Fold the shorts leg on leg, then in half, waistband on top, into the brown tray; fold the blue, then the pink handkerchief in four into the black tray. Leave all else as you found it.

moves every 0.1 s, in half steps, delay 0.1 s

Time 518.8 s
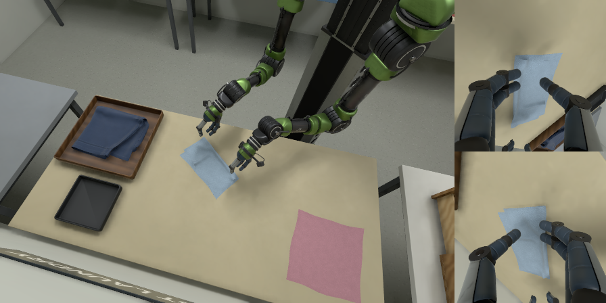C562 R484734398467591476576541551031t500476645i512523647m488523647e566711488 L518734353467591476430460441030t500524645i512477646m488477647e629711403

R441498455505494497500 L438500467501502494500
R433498449504494495500 L427498462501502494500
R430498448504494495500 L423498460501502494500
R431498450503494498500 L426498460501502494500
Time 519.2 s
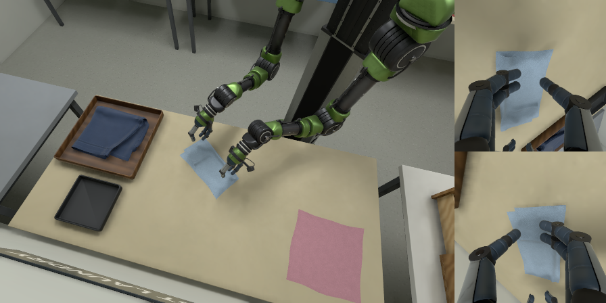C562 R474734391470593477575538554031t500476645i512523647m488523647e559709480 L508734347470593477428462441030t500524645i512477646m488477647e618709399

R439502454503494498500 L433502463501502494500
R446508459503494498500 L443508468
R457520468 L455522475501500497500
R469534475 L466536482
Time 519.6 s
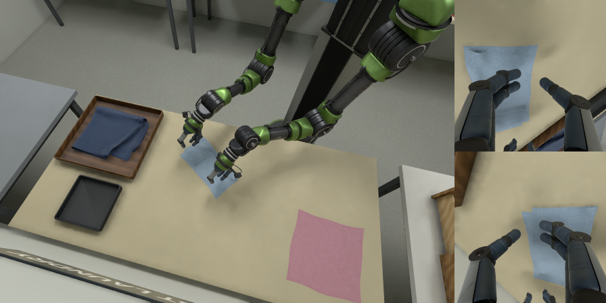C562 R464735383473594478574535558031t500476645i512523647m488523647e550705470 L497735341473594478427465442030t500524645i512477646m488477647e606705394

R481546486500498500500 L481546489
R491550494 L491552497500500500500
R497546499 L497548499
R501538502 L501538502
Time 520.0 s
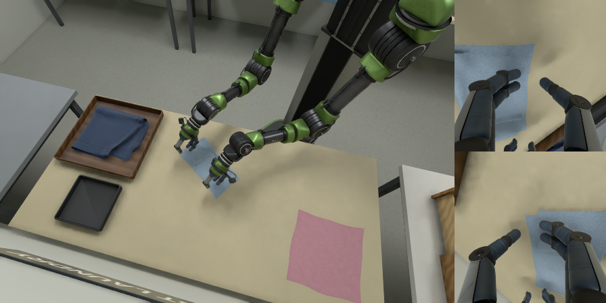C562 R461742381473594478573534559031t500476645i512523647m488523647e546703467 L493743339474594479427466441030t500524645i512477646m488477647e602703393

R501524502 L503524501
hold
hold
hold
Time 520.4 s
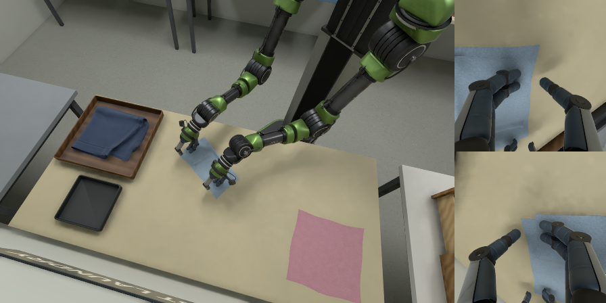C562 R461747381473594478573534559031t500476645i512523647m488523647e547703467 L493747339474594478427466441030t500524645i512477646m488477647e602703393

R503498501 L501498502
hold
hold
hold
R503496501
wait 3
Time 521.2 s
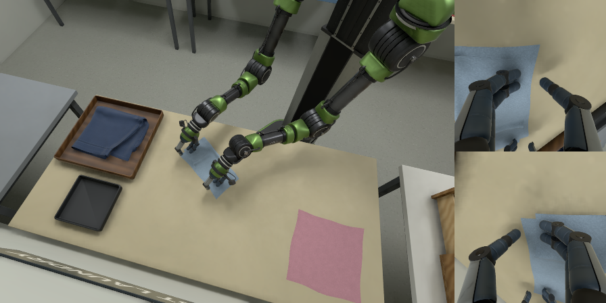C562 R461746381473594478573534559031t500476645i512523647m488523647e547704468 L493747339474594478427466441030t500524645i512477646m488477647e602703393

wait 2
R503500501 L503500501
hold
L503502501
R501500502
L501502502
hold
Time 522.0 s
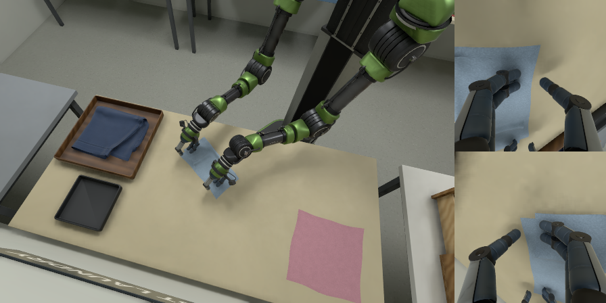C562 R461747381473594478573534559031t500476645i512523647m488523647e547704468 L493747339474594479427466441030t500524645i512477646m488477647e602703393

R500500500
L502500499
R501500497 L503502498
R499500496 L507502496
R499500491 L508502494
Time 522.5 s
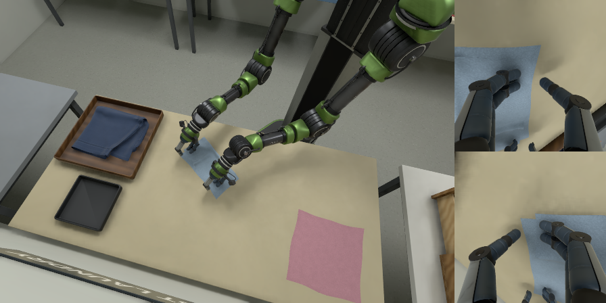C562 R461747381473594478573534559031t500476645i512523647m488523647e547703467 L493748339474594478427466441030t500524645i512477646m488477647e602703393

R498500489 L510502493
R498500489 L509502492
R499500491 L511502491
R497500492 L511502491
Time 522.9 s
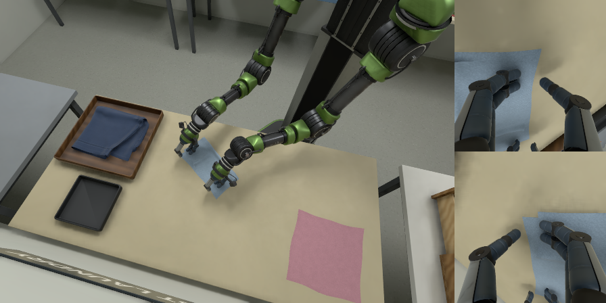C562 R460747379473594478573534559031t500476645i512523647m488523647e546703466 L494748338474594479427466441030t500524645i512477646m488477647e603704393

R496502491 L512502492
R496500491 L510502493
R499500491 L508502494
R500500493 L507500496i500499501
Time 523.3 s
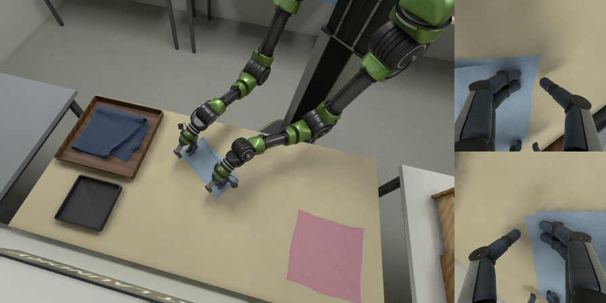C562 R459748377473594478573534559031t500476645i512523647m488523647e545702465 L496749337473594479427466441029t500524645i512478646m488478646e604704392

hold
hold
hold
Li500498501
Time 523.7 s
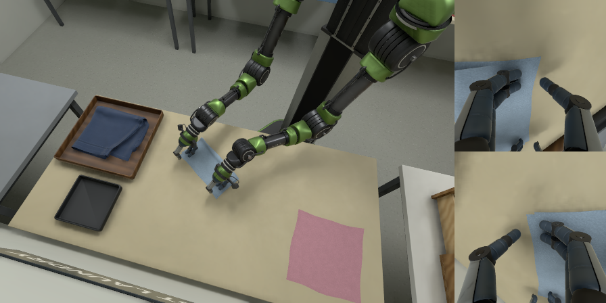C562 R459748376473594478573534559031t500476645i512523647m488523647e544702464 L496748336474594479427466441029t500524645i512478647m488478647e604704392

Lm500498501
hold
L504502499i500497501
R504498502 L507502503
R506498506 L508502504
R507498507 L509502506m500497500
R507496507 L508498504i500496500
R506488506 L506490506
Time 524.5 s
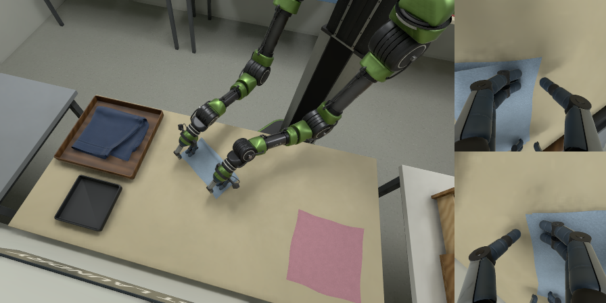C562 R460748377473594478573535559031t500476645i512523647m488523647e545702465 L497748336474594478427466441029t500524645i512478647m488478647e605704392

R505476504 L506478506i500496501
R508464504 L507464507i500497501
R514462503502500499500 L512460507i500501500m500501500
R522466500502498499500 L520466506503496501500
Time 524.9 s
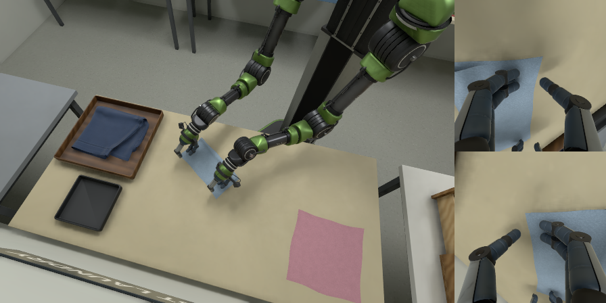C562 R461745378473594478573534559031t500476645i512523647m488523647e545702465 L498746337474594479427466441032t500524645i512475647m488475647e606705393

R534474494502496496500 L532474505504492499500i500502499
R549476487503494493500 L545476504507486500500m500501500
R563472483504492492500 L558472505509482499500i500501500
R577468478506490491500 L569468507511478498500
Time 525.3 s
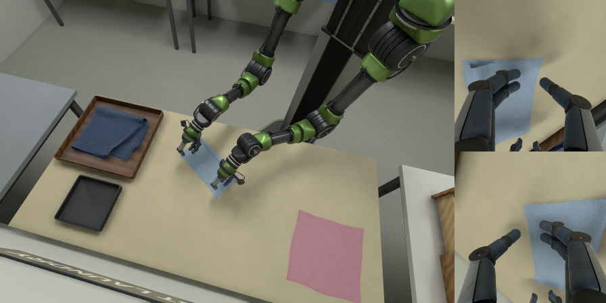C562 R465740377475595479573533560031t500476645i512523647m488523647e547703465 L502741338474594480429467438030t500524645i512476646m488476646e608706394

R584468476507490488500 L577466507512476497500
R589468475507488488500 L579466508512476497500
R587468476507488488500 L580468509513474498500
R589470475507488488500 L580470509513474498500
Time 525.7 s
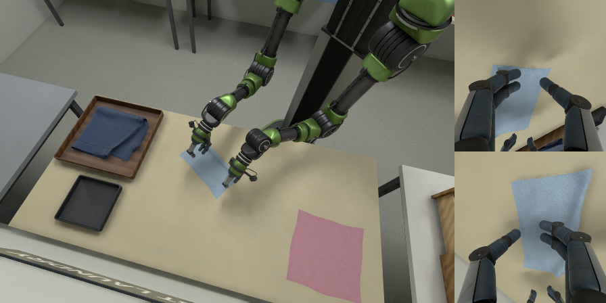C562 R478736373482596481571527565031t500476645i512523647m488523647e550703464 L514736339477596482437472428030t500524645i512477647m488477646e614708396

R588472473507488488500 L580474509512474497500
R588474473507488488500 L582476508514476496500
R588478473507488488500 L581478507514476496500
R587482476507488488500 L582480508513476498500
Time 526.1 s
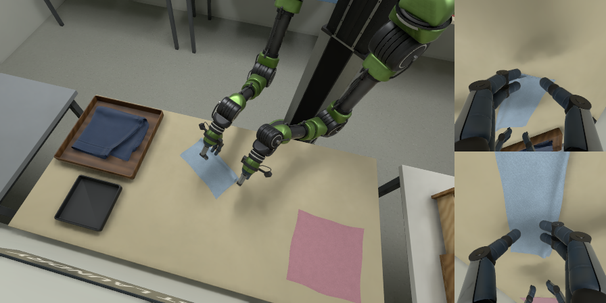C562 R492731369489598484568520571031t500476645i512523647m488523647e553703462 L527732340480597487448478417030t500524645i512477647m488477646e621709398

R587484476506488487500 L579484508512474497500
R587486476506488487500 L580486509512474497500
R589488475506488487500 L580490509512474497500
R589492475507490488500 L580492509513476498500
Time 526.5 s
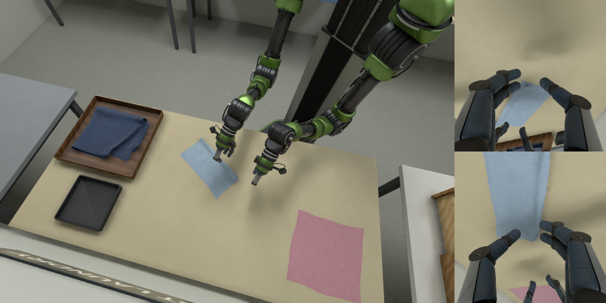C562 R507729365496599486564513576031t500476645i512523647m488523647e555703460 L540729341483598491460485410030t500524645i512477647m488477646e627710400

R588494473507490488500 L579494508513476498500
R588498473507488488500 L579496508513476498500
R587500476507488488500 L580500509512474497500
R587502476507488488500 L580502509512474497500
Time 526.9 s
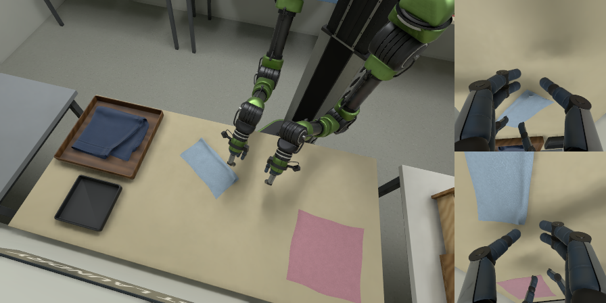C562 R521728360503599490560506580031t500476645i512523647m488523647e558702456 L553728343484599496473492404030t500524645i512477647m488477646e633711403

R583502477505490489500 L579502510512476497500
R579502479505490489500 L572502508512478497500
R567502482503490491500 L562502507511482498500
R553502486503492493500 L549502506508484497500
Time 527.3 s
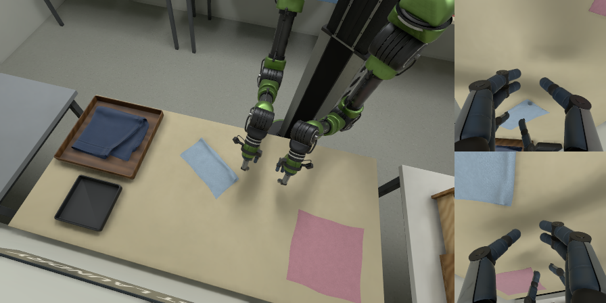C562 R535728356510599494555499584031t500476645i512523647m488523647e560701453 L566729344486599501486499401030t500524645i512477647m488477646e639711407

R535502491 L534500504
R519500497501498497500 L518500505503494498500
hold
hold
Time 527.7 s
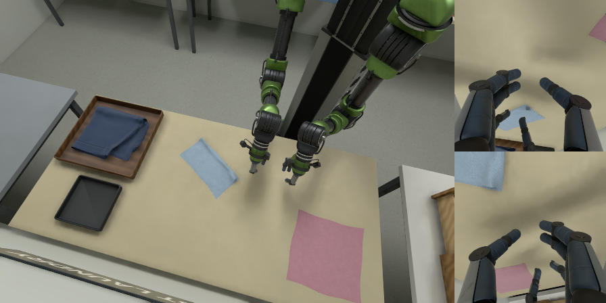C562 R542729354513599496552497585031t500476645i512523647m488523647e562700452 L572729345486599504493503400030t500524645i512477647m488477646e641711409

hold
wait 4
R498498504
hold
hold
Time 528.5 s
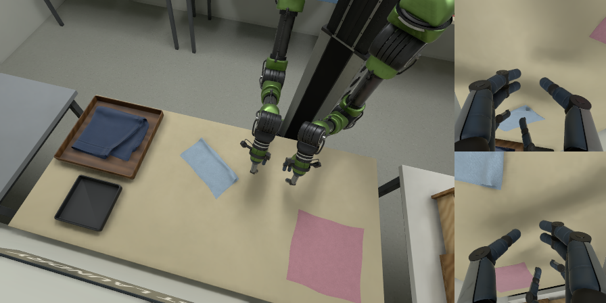C562 R543729354513599496552497585031t500476645i512523647m488523647e562700451 L573729345487599505494504400030t500524645i512477647m488477646e641711409

hold
hold
B500499501
B502495504
B504490508
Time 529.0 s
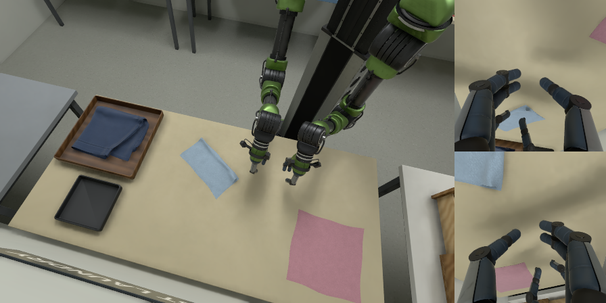C562 R542729354513599496552497586031t500476645i512523647m488523647e562700452 L573729345487599505494504400030t500524645i512477647m488477646e641711409

B506484512
R498500504 B508478516
B511473521
L499498503 B513468525
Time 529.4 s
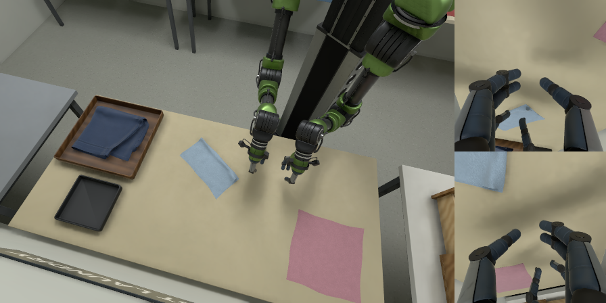C562 R540729355513599497549496587031t500476645i512523647m488523647e556700453 L571729347487599504497504400030t500524645i512477647m488477646e637711414

B515463529
B517459532
B519455535
B521451538
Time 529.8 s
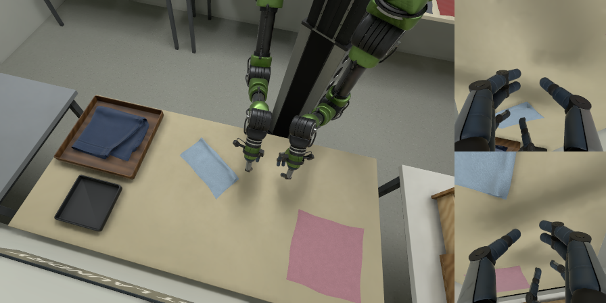C562 R536729357514599498541497591031t500476645i512523647m488523647e543700456 L567729351486599503506504400030t500524645i512477647m488477646e627711424

B522447542
B524443545
B525440547
B526438549
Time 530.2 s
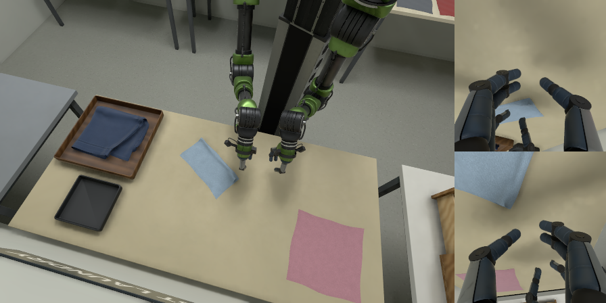C562 R528729360514599499530497595031t500476645i512523647m488523647e523700459 L560729358486599501518504402030t500524645i512477647m488477646e610711437

B527436550
B529434552
B530433553
B530432554
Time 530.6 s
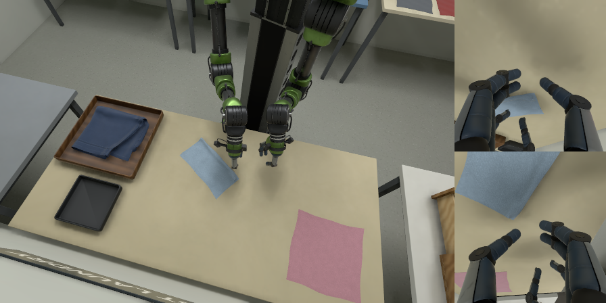C562 R518729362514599501515497599031t500476645i512523647m488523647e499700459 L550729364486599499532504405030t500524645i512477647m488477646e588711450

B529431554
B530431555
B530432554
B529433554
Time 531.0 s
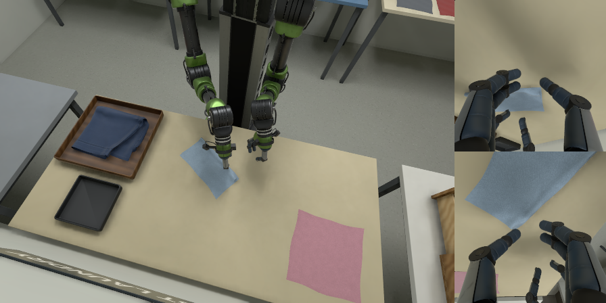C562 R508729362513599504499497600031t500476645i512523647m488523647e473700454 L538729369486599497547504412030t500524645i512477647m488477646e562711460

B528434553
B528435551
B527437549
B526440547
